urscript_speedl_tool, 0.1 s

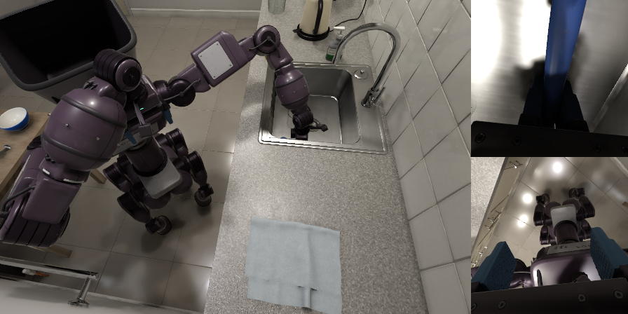R -252 484 412, 0 100 0, -81 0 -59, 94. L 254 993 702, 10 100 -2, -14 -1 -99, 18. Camera 1749, -5 84 54, 100 6 0

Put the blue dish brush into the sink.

speedl(in_tool([0.000, 0.000, 0.000, 0.00, 0.00, 0.00]), a=5) # right
rq_move(0) # right
speedl(in_tool([0.000, 0.000, 0.000, 0.00, 0.03, 0.00]), a=5) # left
rq_move(132) # left
